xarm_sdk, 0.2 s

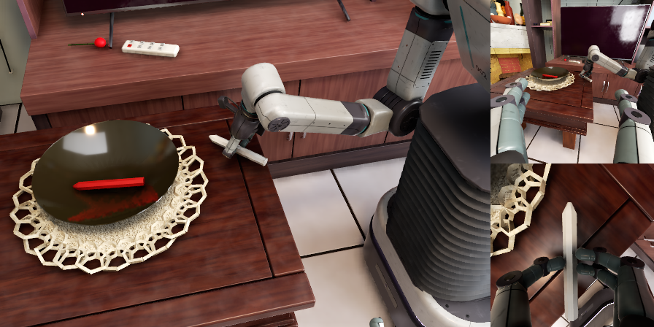R 628 -246 38, 20 -25 -95, -68 -73 5, 13, tips 0 -18 130, 12 12 130, -12 13 130. L 631 350 246, 19 -98 -7, -98 -19 -1, 126, tips 0 75 145, 12 -74 147, -12 -74 147. Camera 783 539 815, -15 -67 -72, -98 22 0
right.set_servo_cartesian([628.3, -246.1, 38.1, 177.0, -18.6, -42.0])
right.set_gripper_position(90)
right.move_thumb(0.0, -18.0, 129.7)
right.move_index(11.5, 12.4, 130.4)
right.move_middle(-11.5, 12.6, 130.3)
left.set_servo_cartesian([630.7, 349.9, 246.2, -169.9, -85.9, -89.2])
left.set_gripper_position(850)
left.move_thumb(0.0, 75.1, 145.4)
left.move_index(11.5, -74.1, 146.5)
left.move_middle(-11.5, -74.1, 146.5)

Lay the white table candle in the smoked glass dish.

right.set_servo_cartesian([637.4, -244.4, 77.7, 176.9, -18.5, -42.1])
right.set_gripper_position(0)
right.move_thumb(0.0, -10.9, 125.8)
right.move_index(11.5, 6.4, 127.6)
right.move_middle(-11.5, 6.9, 128.3)
left.set_servo_cartesian([630.7, 349.9, 246.3, -170.3, -85.9, -88.8])
